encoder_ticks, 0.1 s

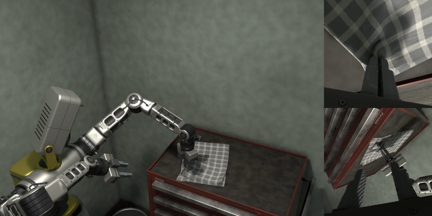R joints 128 12 -97 122 -111 36 98, 304 170 1148, 32 76 -57, -72 59 37, 40. L joints -37 127 16 83 124 -70 64, 450 452 1002, 0 0 -100, 86 -51 0, 3. Torso joints 408. Camera 1049 -747 2138, -44 74 -51, 87 49 -5
3508,2179,944,3438,789,2460,3160,40,1632,3489,2234,2996,3455,1246,2772,3,408

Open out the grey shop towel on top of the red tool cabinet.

3452,2177,957,3443,685,2470,3297,40,1643,3495,2239,2979,3463,1221,2761,3,408
